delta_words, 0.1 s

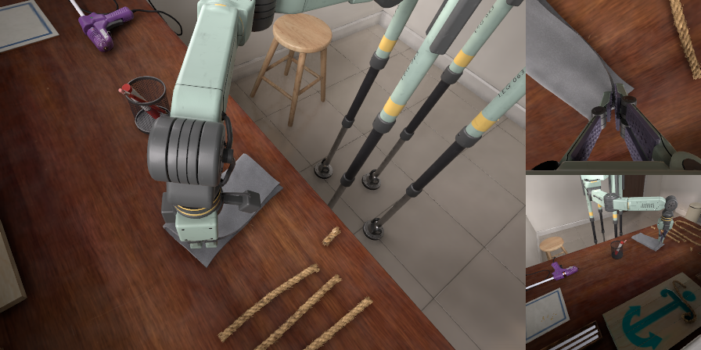R -52 511 195, 0 100 0, 9 0 -100, 4. Camera 1312, 8 84 54, 100 -10 0

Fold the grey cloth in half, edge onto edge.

R right 2 down 5 near 4 tipaway 0 close 4
